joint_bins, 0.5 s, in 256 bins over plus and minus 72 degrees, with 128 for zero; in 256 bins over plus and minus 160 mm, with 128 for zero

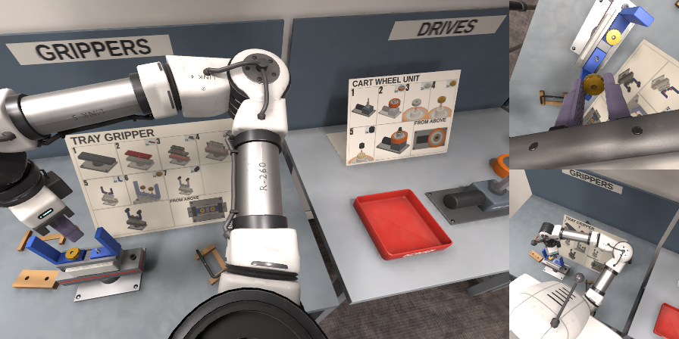R joints 11 111 -78 120 -66 90 -31, 476 319 238, 0 0 -100, 61 79 0, 24. Torso joints 683. Base. Camera 249 -5 624, 67 -5 -74, -7 -100 0

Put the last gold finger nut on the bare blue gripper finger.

128 127 126 128 126 127 128 1 128 128 128 128
